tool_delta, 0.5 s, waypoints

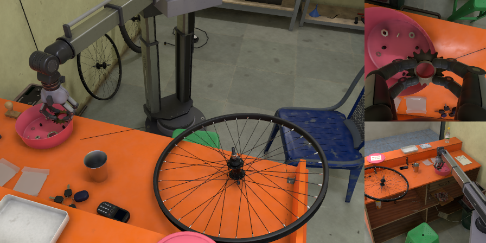R -449 868 901, 0 100 0, 100 0 -8, 24, tips 19 -21 130, 18 20 131, -18 20 130, -18 -20 131. Camera 957, 1 70 71, 100 -1 0

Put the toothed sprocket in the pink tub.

R524428500500500523485t500505498i500490495m500491496r500510495
